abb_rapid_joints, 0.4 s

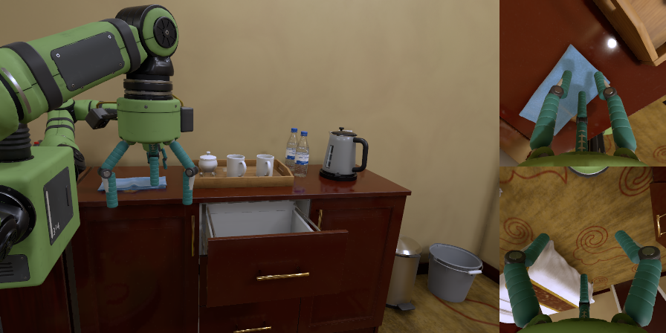R joints 158 53 -118 99 -47 113 -136, 348 -281 482, 0 0 -100, 0 100 0, 102. L joints 40 120 -37 115 96 -80 -100, 313 551 303, 15 30 -94, 95 -30 6, 41. Torso joints 520. Camera 384 -742 659, 23 94 -26, 97 -22 5
T_ROB_R: MoveAbsJ [158.5,53.2,-118.1,98.8,-47.3,113.2,-135.6], vmax, fine, tool0;
T_ROB_R: g_MoveTo 101.9;
T_ROB_L: MoveAbsJ [39.9,120.5,-36.6,114.9,95.7,-80.0,-99.8], vmax, fine, tool0;
T_ROB_L: g_MoveTo 41.1;
Set_torso [519.9];

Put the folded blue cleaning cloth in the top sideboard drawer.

T_ROB_R: MoveAbsJ [158.5,53.2,-118.1,98.8,-47.2,113.2,-135.5], vmax, fine, tool0;
T_ROB_L: MoveAbsJ [26.7,116.1,-31.6,116.7,84.2,-85.7,-101.0], vmax, fine, tool0;
